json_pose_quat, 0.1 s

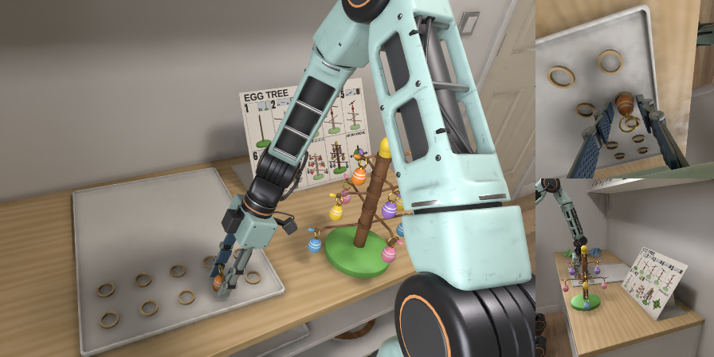R 441 84 794, 1 38 -92, -100 6 1, 44. Base. Camera -60 279 1424, 72 -41 -57, -45 -89 7
{"arm": {"position": [0.441, 0.084, 0.794], "rotation": [0.138, -0.672, 0.715, 0.138], "gripper": 0.044}, "base": [0.000, 0.000, 0.000]}

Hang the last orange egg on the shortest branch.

{"arm": {"position": [0.440, 0.084, 0.795], "rotation": [0.138, -0.672, 0.715, 0.137], "gripper": 0.016}}
